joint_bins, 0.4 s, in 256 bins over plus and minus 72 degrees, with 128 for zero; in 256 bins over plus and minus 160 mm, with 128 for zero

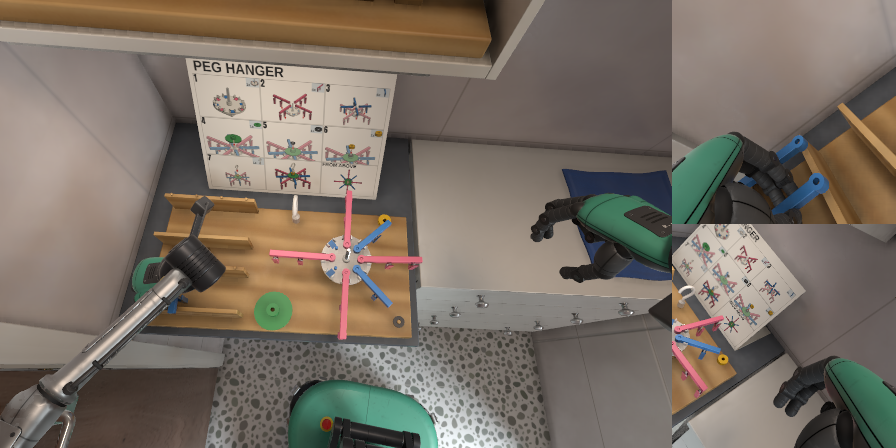R joints 158 35 -133 111 -59 47 -151, 452 -68 348, -1 -1 -100, 87 50 -2, 40, tips 15 19 124, 23 74 125, 7 74 125, -10 41 66, -22 39 60. L joints 91 91 -100 115 54 -100 123, 353 514 98, -1 1 -100, 14 -99 -1, 7, tips 15 -36 124, 23 -58 125, 5 -57 125, -10 -40 60, -21 -39 54. Torso joints 321. Base. Camera 256 215 747, 40 2 -92, 18 -98 6

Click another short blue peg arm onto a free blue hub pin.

128 128 128 128 128 128 128 106 128 128 128 128 128 128 128 128 128 128 128 128 128 128 128 128 128 129 128 128 127 128 0 128 128 128 128 128 128 128 128 128 128 128 127 128 127 127 128 128 128 128
